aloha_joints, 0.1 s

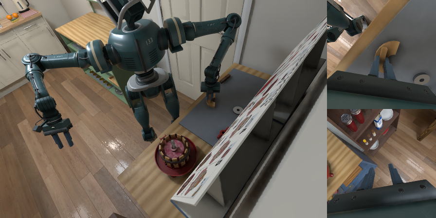R joints 41 105 -48 120 81 -53 33, 407 -469 1059, 49 -6 -87, -13 -99 0, 40. L joints 52 89 -89 133 61 -64 -157, 252 341 869, 0 0 -100, 47 88 0, 13. Torso joints 459. Base. Camera 924 -15 1701, -64 5 -76, 26 95 -16
[0.900, 1.545, -1.561, 2.326, 1.069, -1.119, -2.732, 0.12, 0.716, 1.826, -0.833, 2.088, 1.415, -0.932, 0.571, 0.36, 0.459, 0.000, 0.000, 0.000]

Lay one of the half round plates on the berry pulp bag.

[0.926, 1.575, -1.529, 2.361, 1.118, -1.158, -2.747, 0.00, 0.716, 1.826, -0.833, 2.088, 1.415, -0.931, 0.570, 0.36, 0.459, 0.000, 0.000, 0.000]
